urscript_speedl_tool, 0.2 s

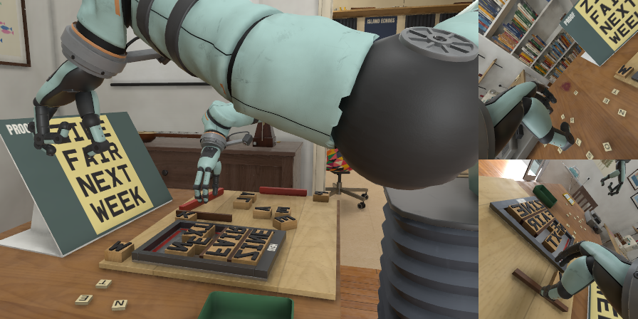R -71 233 845, 0 100 0, -34 0 -94, 51, tips 12 7 104, 18 71 105, 3 71 105. L -197 72 421, 0 100 0, 96 0 -29, 27, tips 13 -12 90, 13 -67 92, 5 -37 62. Base. Camera 313, 0 17 99, 100 0 0

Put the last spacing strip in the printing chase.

speedl(in_tool([-0.007, -0.045, 0.030, -0.01, 0.01, -0.50]), a=5) # right
rq_move(91) # right
set_thumb([0.000, 0.000, 0.000]) # right
set_index([0.000, 0.000, 0.000]) # right
set_middle([0.000, 0.000, 0.000]) # right
speedl(in_tool([0.000, 0.000, 0.000, 0.00, 0.00, 0.00]), a=5) # left
rq_move(167) # left
set_thumb([0.000, 0.000, 0.000]) # left
set_index([0.000, 0.000, 0.000]) # left
set_middle([0.000, 0.000, 0.000]) # left
set_base([0.000, 0.000, 0.00])
